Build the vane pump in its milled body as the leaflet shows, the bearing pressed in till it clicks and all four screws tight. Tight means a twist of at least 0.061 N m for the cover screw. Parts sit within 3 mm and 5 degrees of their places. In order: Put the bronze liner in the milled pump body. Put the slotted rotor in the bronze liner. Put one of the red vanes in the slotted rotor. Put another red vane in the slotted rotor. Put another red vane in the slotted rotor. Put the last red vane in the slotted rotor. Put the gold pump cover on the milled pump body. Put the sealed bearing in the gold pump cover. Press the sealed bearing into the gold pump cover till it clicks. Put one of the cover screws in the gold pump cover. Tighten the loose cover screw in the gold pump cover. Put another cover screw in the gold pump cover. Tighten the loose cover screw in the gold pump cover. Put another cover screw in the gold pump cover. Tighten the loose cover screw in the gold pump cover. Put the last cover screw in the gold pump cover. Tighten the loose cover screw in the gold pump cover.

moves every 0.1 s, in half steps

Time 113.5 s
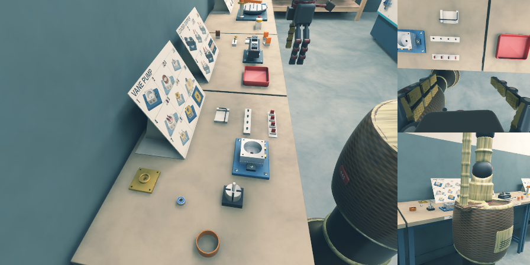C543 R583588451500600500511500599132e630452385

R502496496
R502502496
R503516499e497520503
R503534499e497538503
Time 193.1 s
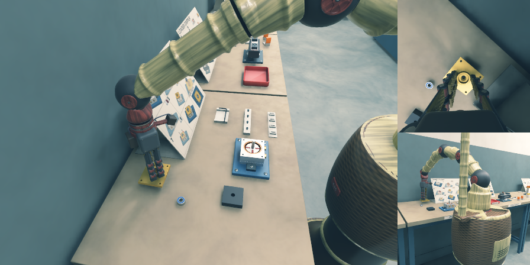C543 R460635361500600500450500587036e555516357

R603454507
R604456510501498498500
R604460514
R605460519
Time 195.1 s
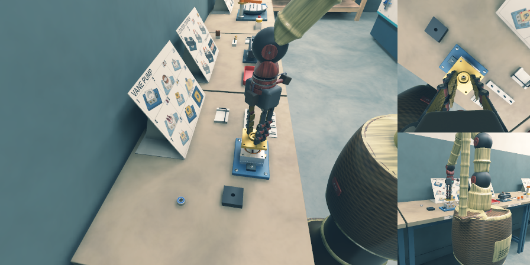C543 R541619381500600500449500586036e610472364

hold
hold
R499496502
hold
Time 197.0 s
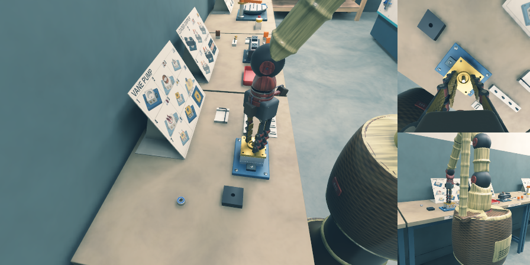C543 R541628381500600500448500585036e604476366

R504498502
hold
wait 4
R502498501500498500514
hold
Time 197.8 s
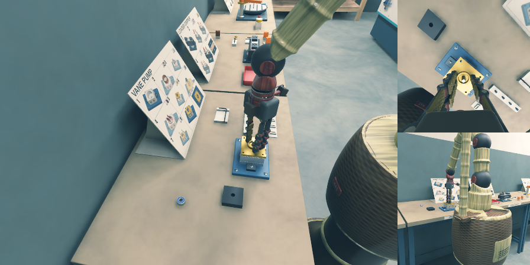C543 R541628382500600500448500585036e604476366

hold
hold
hold
hold
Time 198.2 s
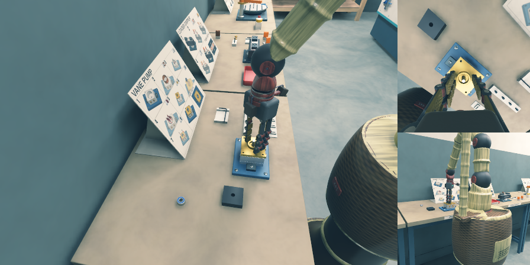C543 R541628382500600500447500585044e604476366

hold
hold
R502492501
R502484501
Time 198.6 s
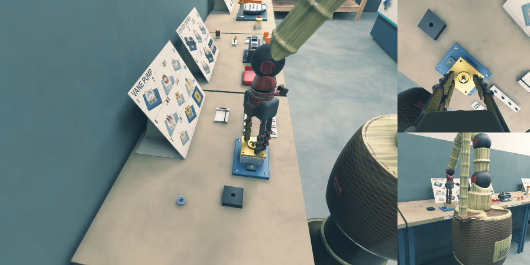C543 R541628382500600500447500585051e604476366

R501468498
R499450497
R487444490502500501492
R470454477
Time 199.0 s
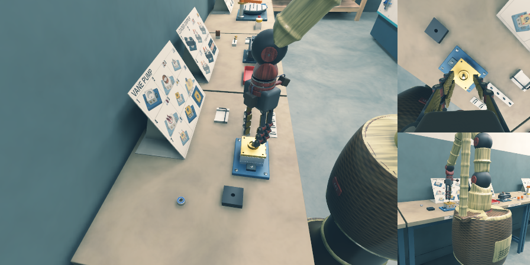C543 R539619381500600500447499585051e609473364

R452478463
R431502452
R420518446
R420524442497500501500
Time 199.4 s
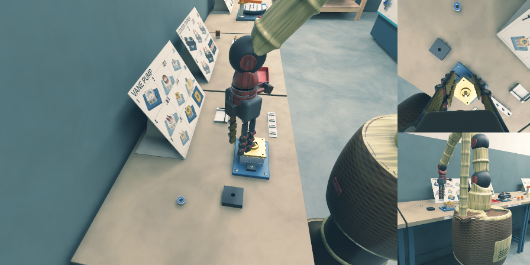C543 R526619371501600501447500585043e600476361

R420522442
R420522442
R418522441
R418524441
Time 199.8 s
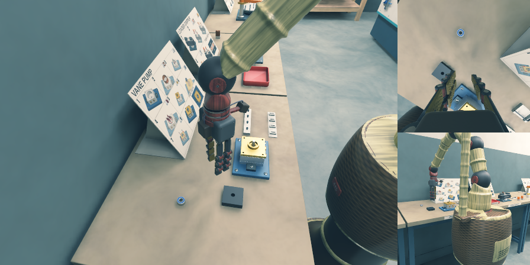C543 R509625358501600501447500585043e586484356

R417524443
R419522444
R424520448
R431518452
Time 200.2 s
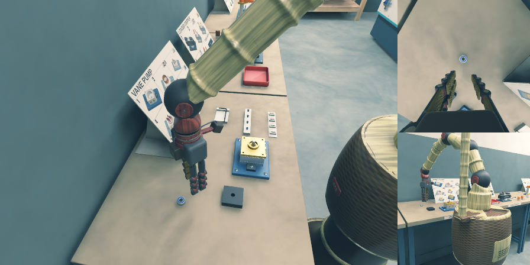C543 R489631345501600501447500585043e573495350

R446522463
R464528477
R481526488
R493520495
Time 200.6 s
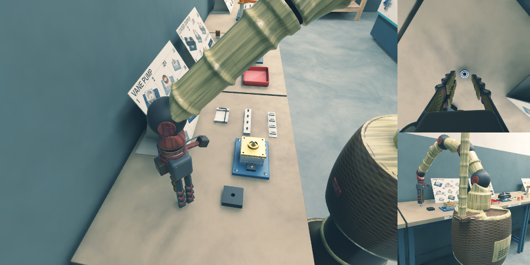C543 R482636340501600500447500585043e566503347

R500510500
hold
hold
hold
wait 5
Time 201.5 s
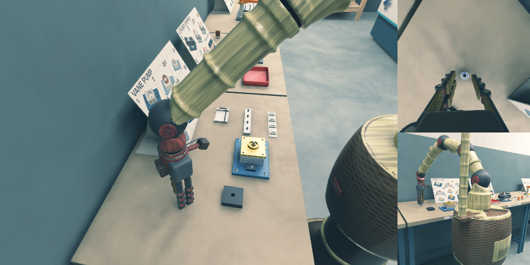C543 R482638339500600500447500585043e566504347

R501502503
R500508504
R500516506
R498518504
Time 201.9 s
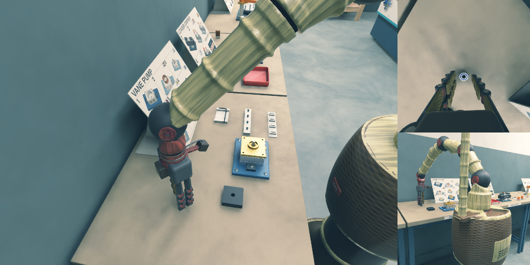C543 R481641340500600500447500585043e565505347

R501514503
R502508501
hold
hold
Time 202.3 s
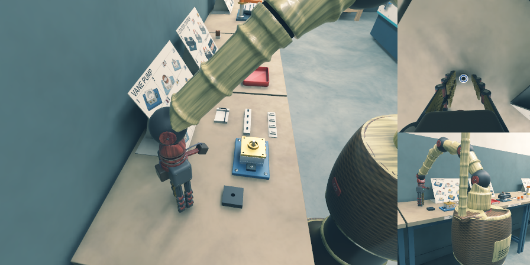C543 R481643340500600500447500585043e564507347

R503496503500500500473
hold
hold
R502496501
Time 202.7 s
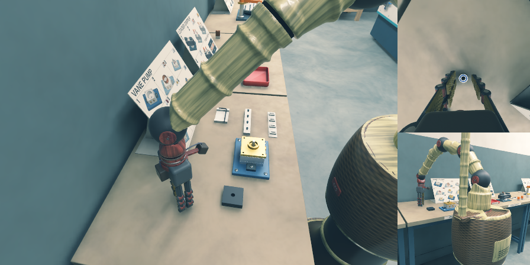C543 R481643340500600500447500585043e563507347

hold
hold
hold
hold
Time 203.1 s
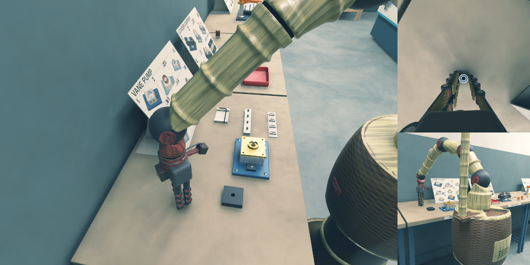C543 R481643340500600500447500585024e563507347

hold
hold
hold
hold
R504488502
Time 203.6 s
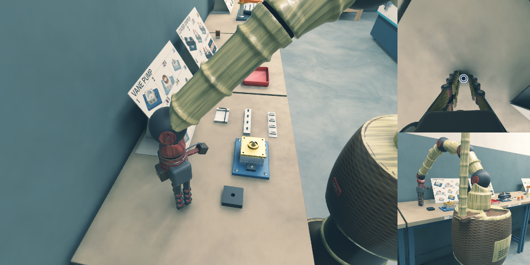C543 R481643340500600500447500585024e563507347

R507476505
R524468516
R542464530
R564462543
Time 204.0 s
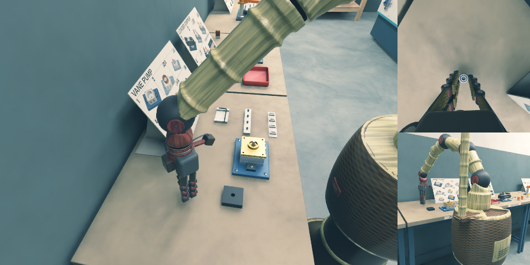C543 R487637344499600500447500585024e568501348

R580462554
R586462559
R585462561
R587462561
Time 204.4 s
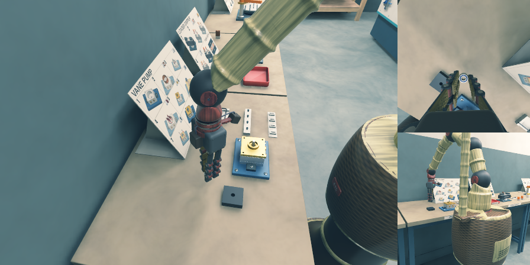C543 R502630355499600500447500585024e581489354

R587462561
R588462559
R590462560
R587462561
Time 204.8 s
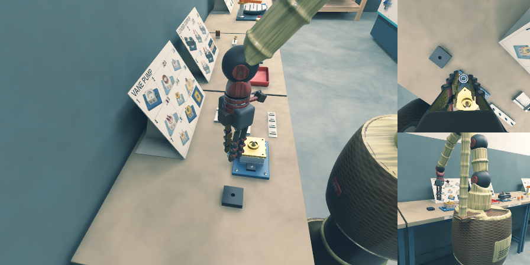C543 R523622369499600500447500585024e596479360

R584462560
R576466552
R564474545
R548490535
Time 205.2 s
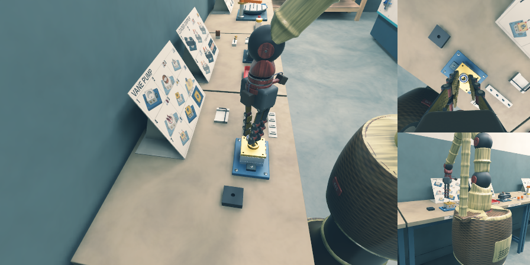C543 R538616379499600499447500585024e609472363

R535506525
R518514514
R509514506
R504508502
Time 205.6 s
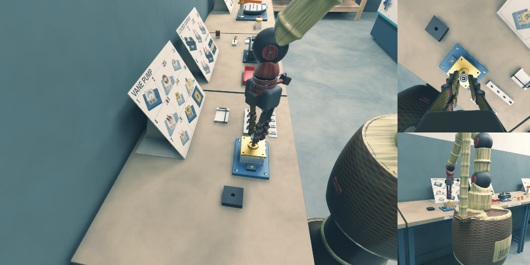C543 R541619381500600500447500585024e610472364

hold
hold
hold
hold
hold
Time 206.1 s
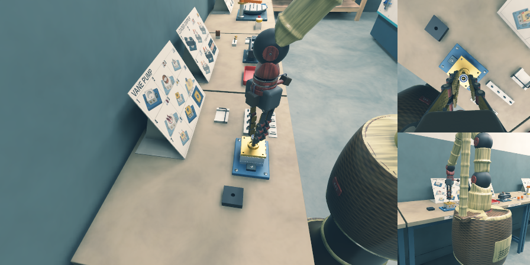C543 R541619381500600500447500585024e610473364

hold
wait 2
R502504501
R499510502
R499518502
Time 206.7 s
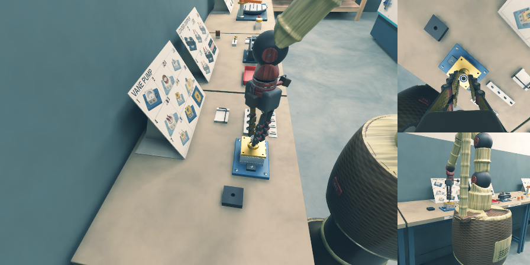C543 R541620381500600500447500585024e609473365

R502520501
R504520502
R502514501
R502508501
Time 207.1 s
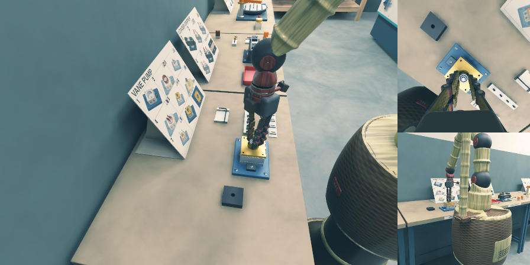C543 R541625382500600500447500585024e606475365

Re486496503
hold
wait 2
R502498501500500500510
R502498501500500500509
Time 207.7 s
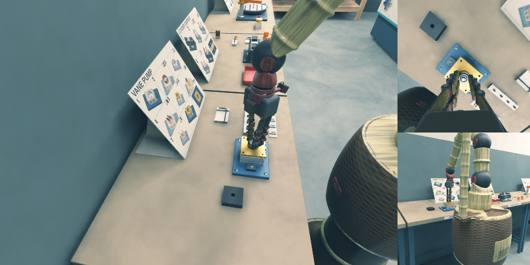C543 R541626382500600500447500585024e605475366

hold
hold
hold
hold
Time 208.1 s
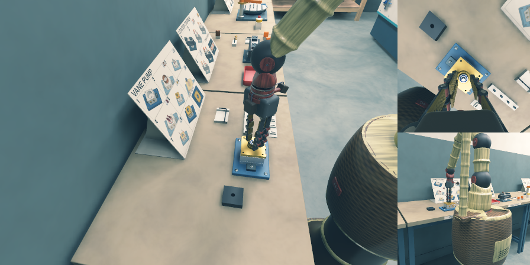C543 R541626382500600500447500585033e605475366

hold
R502492501
R503488499
R503486499
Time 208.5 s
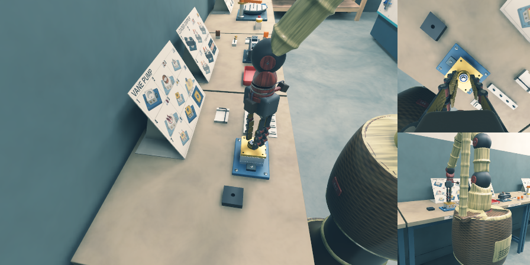C543 R541625381500600500447500585033e605475365

R504488500
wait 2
R502496501500500500480
hold
R502496501
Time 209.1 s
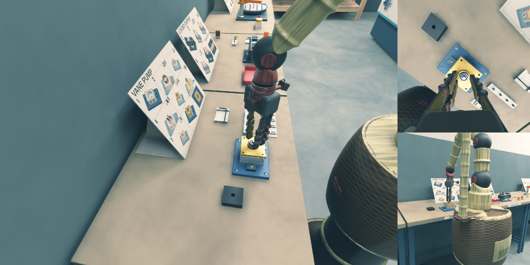C543 R541624381500600500447500585033e606474365

hold
hold
hold
hold
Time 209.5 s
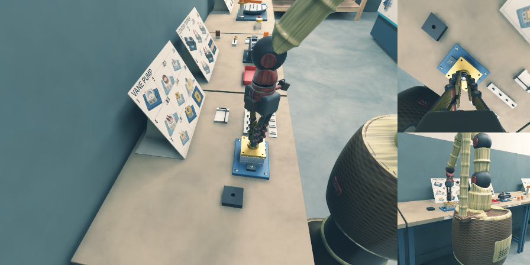C543 R541624381500600500447500585013e606474365

hold
R502498501
R502502501
R502506501
R502510501
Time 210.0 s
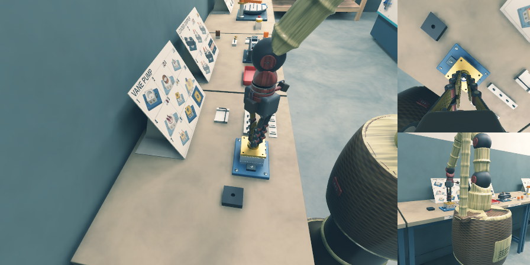C543 R541625381500600500447500585013e606474365

R502510501
R502516501
R502522501
R502526501
